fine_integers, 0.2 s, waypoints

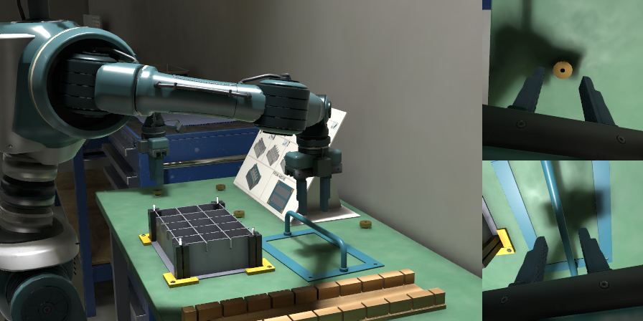R 521 -178 101, 0 0 -100, 100 -8 0, 40. L 408 430 49, 0 0 -100, -7 -100 0, 46. Base. Camera -262 -1315 529, 46 86 -23, 88 -48 -3
52110,-17783,10146,-23068,-21316,12,4050,40808,42984,4897,-31375,1167,-35,4564,0,0,0

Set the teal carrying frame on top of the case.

52109,-17783,9346,-23060,-21330,10,4050,40795,42980,4920,-31374,1169,-35,4564,6,3,4
